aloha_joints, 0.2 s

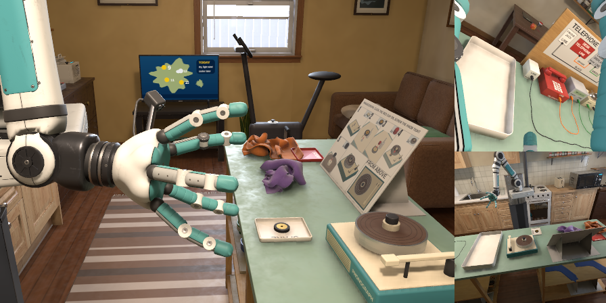R joints 76 22 144 124 78 -61, 366 -389 368, 93 -37 -7, -37 -88 -29, 158, tips 0 -90 147, 85 -28 147, 53 73 147, -53 73 147, -85 -28 147. Torso joints 788. Base. Camera 226 -850 573, 27 91 -33, 96 -28 1
[1.320, 0.378, 2.518, 2.172, 1.359, -1.072, 1.00, 0.000, -0.090, 0.147, 0.085, -0.028, 0.147, 0.053, 0.073, 0.147, -0.053, 0.073, 0.147, -0.085, -0.028, 0.147, 0.788, 0.000, 0.000, 0.000]

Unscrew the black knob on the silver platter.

[1.319, 0.378, 2.519, 2.174, 1.358, -1.073, 1.00, 0.000, -0.090, 0.147, 0.085, -0.028, 0.147, 0.053, 0.073, 0.147, -0.053, 0.073, 0.147, -0.085, -0.028, 0.147, 0.788, 0.022, 0.028, 0.000]
